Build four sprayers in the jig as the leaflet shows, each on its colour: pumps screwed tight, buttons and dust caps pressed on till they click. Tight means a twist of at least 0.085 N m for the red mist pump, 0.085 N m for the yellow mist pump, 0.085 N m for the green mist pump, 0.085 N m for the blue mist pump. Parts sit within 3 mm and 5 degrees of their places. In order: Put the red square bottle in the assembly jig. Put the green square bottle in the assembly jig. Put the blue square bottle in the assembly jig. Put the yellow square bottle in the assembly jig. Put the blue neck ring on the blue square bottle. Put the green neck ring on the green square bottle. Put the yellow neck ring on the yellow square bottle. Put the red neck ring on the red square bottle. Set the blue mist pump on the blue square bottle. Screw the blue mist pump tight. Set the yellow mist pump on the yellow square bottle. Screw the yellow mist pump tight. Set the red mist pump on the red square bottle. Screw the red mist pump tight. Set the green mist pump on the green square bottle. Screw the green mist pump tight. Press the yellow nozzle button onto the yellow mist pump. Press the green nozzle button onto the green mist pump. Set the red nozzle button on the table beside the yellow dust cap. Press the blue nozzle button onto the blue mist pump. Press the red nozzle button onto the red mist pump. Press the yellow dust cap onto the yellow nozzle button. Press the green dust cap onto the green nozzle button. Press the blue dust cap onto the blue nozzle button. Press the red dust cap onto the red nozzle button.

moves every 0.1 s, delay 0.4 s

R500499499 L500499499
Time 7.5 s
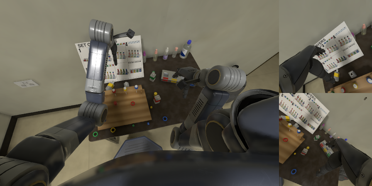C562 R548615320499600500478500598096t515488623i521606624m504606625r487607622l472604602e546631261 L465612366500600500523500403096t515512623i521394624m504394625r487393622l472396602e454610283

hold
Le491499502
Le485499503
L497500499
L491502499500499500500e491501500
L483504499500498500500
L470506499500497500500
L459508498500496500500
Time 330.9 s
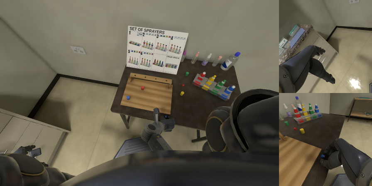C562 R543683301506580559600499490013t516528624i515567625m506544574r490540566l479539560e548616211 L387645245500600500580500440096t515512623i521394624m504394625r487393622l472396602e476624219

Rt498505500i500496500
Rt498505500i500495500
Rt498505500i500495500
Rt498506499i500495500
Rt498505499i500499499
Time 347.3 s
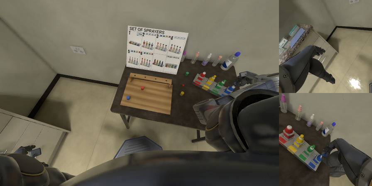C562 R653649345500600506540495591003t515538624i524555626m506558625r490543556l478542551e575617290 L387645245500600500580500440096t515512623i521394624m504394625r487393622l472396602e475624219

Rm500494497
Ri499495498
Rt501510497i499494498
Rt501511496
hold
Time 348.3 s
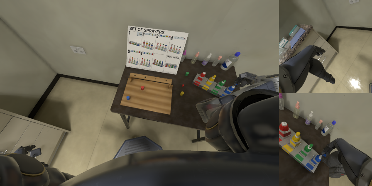C562 R654652345501600506540494591004t515538624i524555626m506558625r490543556l478542551e576617290 L387645245500600500580500440096t515512623i521394624m504394625r487393622l472396602e475624219

R499499499
R498501499
R499503498
R499504498
R499504499
R499503499
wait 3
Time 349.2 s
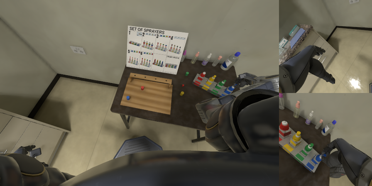C562 R654654345501600506540494591004t515538624i524555626m506558625r490543556l478542551e575617289 L387645245500600500580500440096t515512623i521394624m504394625r487393622l472396602e475624219

hold
R500500499
R500501499
R500502499
R499503499
R499504499
R499505499i498494497m499493497
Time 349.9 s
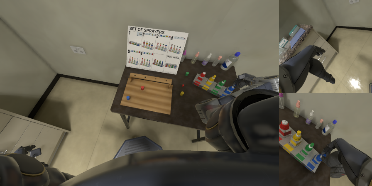C562 R654655345501600506540494591003t515538624i524555626m506558625r490543556l478542551e576617289 L387645245500600500580500440096t515512623i521394624m504394625r487393622l472396602e475624219

R499506499t501512496i498493497
R499506499
R499507499t501516494i499492497m500491496
R499508498t502518493
R499509498i498491497m500490496
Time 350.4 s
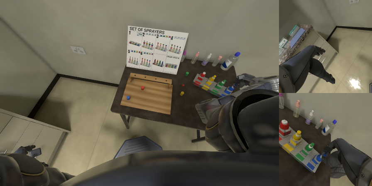C562 R654655346502600506540494591003t515538623i523555625m506557624r490543556l478542551e576617289 L387645245500600500580500440096t515512623i521394624m504394625r487393622l472396602e476624219

R499510499
R501500500500500500500t501517494i497492497
R500500499
hold
hold
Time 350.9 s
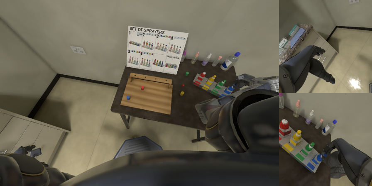C562 R655656346502600507540493591002t515539623i524554625m506557624r490543556l478542551e576618289 L387645245500600500580500440096t515512623i521394624m504394625r487393622l472396602e476624219

hold
hold
R500500499t501515494i499493497m500491495
hold
hold
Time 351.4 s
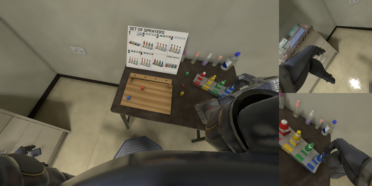C562 R654655346502600507540493591002t515538624i523554625m506557625r490543556l478542551e575618289 L387645245500600500580500440096t515512623i521394624m504394625r487393622l472396602e475624219

hold
R499499499
hold
hold
hold
R500499499
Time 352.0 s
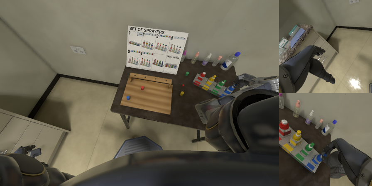C562 R654655345502600507540493591002t515538623i524554625m506557624r490543556l478542551e575618289 L387645245500600500580500440096t515512623i521394624m504394625r487393622l472396602e475624219

R500500499t500508498i499496499m500495498
R499501499t500501500i500499500m500499500
R499502499t500499500i500501500m500501500
R499502499t500498500i500503500m500503500
R499502499499500501500t500497500i500504500m500504500
Rt500493500i500510500m500508500r500499502l500499501
Rt500492500i500510500m500508500r500498504l501498503
Ri499507500m500504500r500497505l501497504
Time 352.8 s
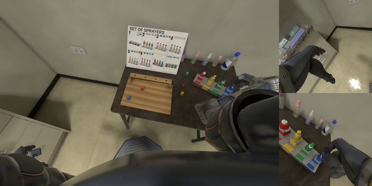C562 R654655346502600507540493591005t515537624i525555625m506558625r490543556l478542551e575618289 L387645245500600500580500440096t515512623i521394624m504394625r487393622l472396602e475624219

Rr500499506l501499505
Rl500499504
Rr500500504
Rl500500502
R499496499r500500502
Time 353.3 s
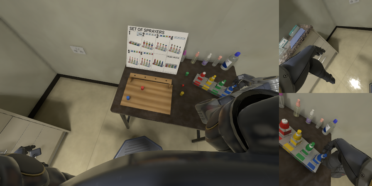C562 R654656345501600506540494591023t515528624i524566625m506567625r490540560l479539554e575618289 L387645245500600500580500440096t515512623i521394624m504394625r487393622l472396602e475624219

R499490499l501500502
R497484499r500500501
R492479501l500500501
R482479503500499500500
R468486507500497500500
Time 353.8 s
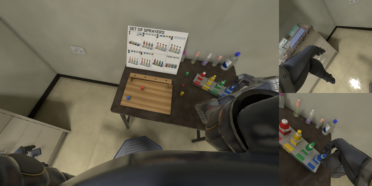C562 R654655345501600506540494591024t515528624i524566625m506566625r490541565l478539558e575617289 L387645245500600500580500440096t515512623i521394624m504394625r487393622l472396602e475624219

R458494510499496500500
R453499511499497500500
R451502512499497501500
R451505512499496501500
R452506511499496501500
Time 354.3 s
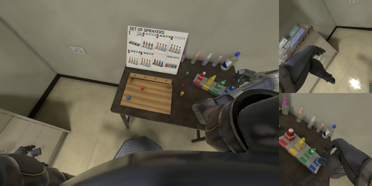C562 R643646348501600506538494592024t515528624i524566625m506566625r490540566l478539560e568621288 L387645245500600500580500440096t515512623i521394624m504394625r487393622l472396602e475624219

R452507510499496501500
R452509509499496501500
R453511510499496500500
R455515511499496500500
R457521510499496501500
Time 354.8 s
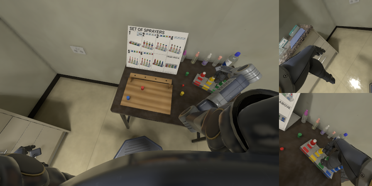C562 R617649355501600503531497595024t515528624i524566625m506566625r490540566l478539560e556627280 L387645245500600500580500440096t515512623i521394624m504394625r487393622l472396602e475624219

R462527508499497501500
R469534506500497501500
R477537505500497501500
R486534503500497500500
R494526501500498500500
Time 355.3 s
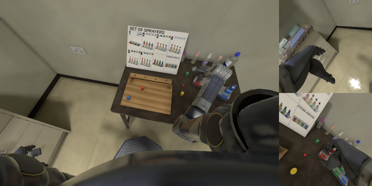C562 R592658361500600501524499597024t515528624i524566625m506566625r490540566l478539560e549630270 L387645245500600500580500440096t515512623i521394624m504394625r487393622l472396602e476624219

R498516500
R500508499
R500502499
hold
hold
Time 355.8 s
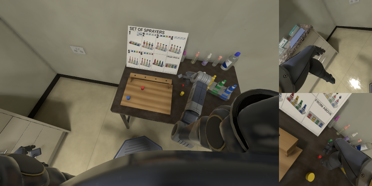C562 R583676363499600500520500598024t515527624i524566625m506566625r490540566l478539560e548630267 L387645245500600500580500440096t515512623i521394624m504394625r487393622l472396602e476624219

hold
hold
R501500499
hold
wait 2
R499503499
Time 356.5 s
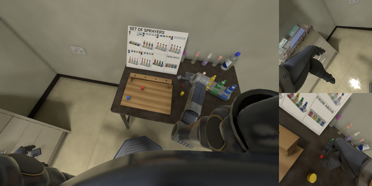C562 R583677363499600500520500598024t515527624i524566625m506566625r490540566l478539560e548630267 L387645245500600500580500440096t515512623i521394624m504394625r487393622l472396602e476624219

R499506499
R499509499
R499509499
R499508499
R500505500t500503500i500496500m501497500
R500503500t500510500i500490500m501490500
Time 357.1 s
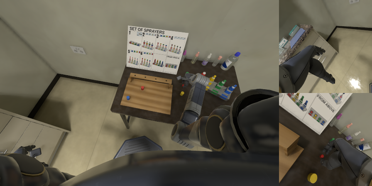C562 R583679363499600500520500598024t515527624i524566625m506566625r490540566l478539560e548630266 L387645245500600500580500440096t515512623i521394624m504394625r487393622l472396602e476624219

Rt501505499i500498499m500499499l501500499
Rt501513496i499494498m499495498r500500497l501500498
Rt502521492i498490496m499491496l501500497
Rt502521493i498488497m499489497r500500497
Rt502517494m500490497r500500497l501500497
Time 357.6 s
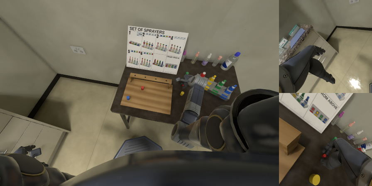C562 R583682363499600500520500598013t515533624i524561626m507561625r490540566l478539560e548630267 L387645245500600500580500440096t515512623i521394624m504394625r487393622l472396602e476624219

R500499499500499500500r500500497
Rt501513495i499492497m500492496l500500498
Rt500510496i499494498m500493497r500500497l500500498
R500498499l500500498
R500493499r500501497l500501498
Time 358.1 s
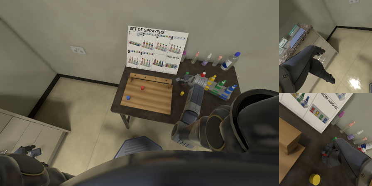C562 R583682363499600500520500598003t516540622i523557625m506559624r490540562l479539556e548630267 L387645245500600500580500440096t515512623i521394624m504394625r487393622l472396602e476624219

R500485499m500494497l500501498
R501471499501500500500
R505458500t501512496m500493497r499501499l500501499
R513453502501500500500t501513495i499493498r499501499
R521453506502501500500t501516494i499492497m499491496l500501499
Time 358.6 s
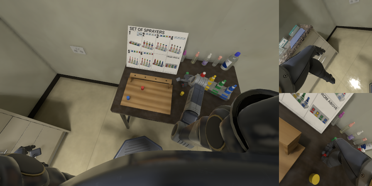C562 R583680363499600500519500598004t516539623i523557625m506559624r490541558l479540553e548630266 L387645245500600500580500440096t515512623i521394624m504394625r487393622l472396602e475624219

R531458510502501500500t501517493r500501499l500501499
R539465512502500499500t502518493i498491497m499489496
R544473513r500501499
R545481512501500500500i498491497m500489495
R538493511i498490496
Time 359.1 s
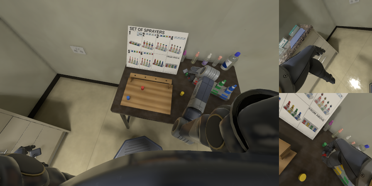C562 R590658365499600503520497598003t516540623i524557625m506559624r490542557l478541551e551628276 L387645245500600500580500440096t515512623i521394624m504394625r487393622l472396602e476624219

R526504509501500499500t501518493
R512510505
R503510501
R499506499
hold
